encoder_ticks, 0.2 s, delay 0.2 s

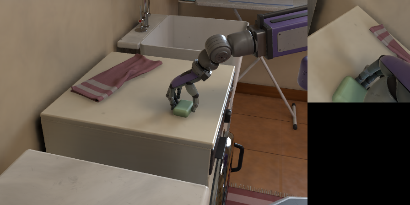R joints -68 79 9 -19 -51 36, 294 522 871, -5 -4 -100, 76 64 -7, 51, tips 16 10 122, 21 77 123, 4 76 123, -13 75 120, -28 75 108. Torso joints 667. Camera -562 1082 1448, 77 -41 -48, -47 -88 0
1274,2948,9,1831,1473,2461,51,16,10,122,21,77,123,4,76,123,-13,75,120,-28,75,108,667

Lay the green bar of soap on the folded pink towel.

1280,2990,9,1844,1435,2438,32,16,34,118,21,61,121,5,66,121,-12,71,119,-28,72,108,667
